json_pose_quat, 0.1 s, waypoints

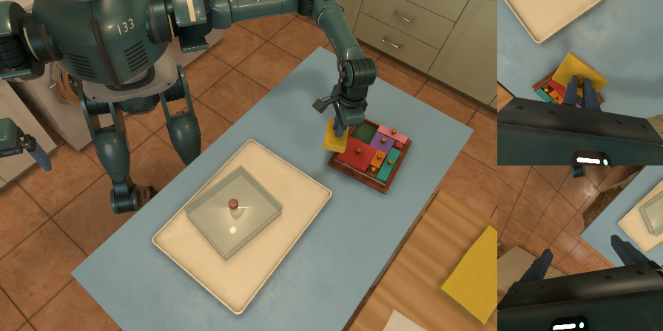R 420 -190 1129, 0 0 -100, 0 100 0, 110. L 360 540 938, 0 -1 -100, -100 10 0, 12. Base. Camera 876 150 1737, -50 14 -86, 25 97 1
{"right": {"position": [0.420, -0.190, 1.129], "rotation": [0.000, 0.001, 1.000, 0.000], "gripper": 0.110}, "left": {"position": [0.360, 0.540, 0.938], "rotation": [0.001, 0.672, -0.741, 0.004], "gripper": 0.012}, "base": [0.000, 0.000, 0.000]}

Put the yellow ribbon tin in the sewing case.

{"left": {"position": [0.344, 0.596, 0.938], "rotation": [-0.002, 0.622, -0.783, 0.000], "gripper": 0.000}}
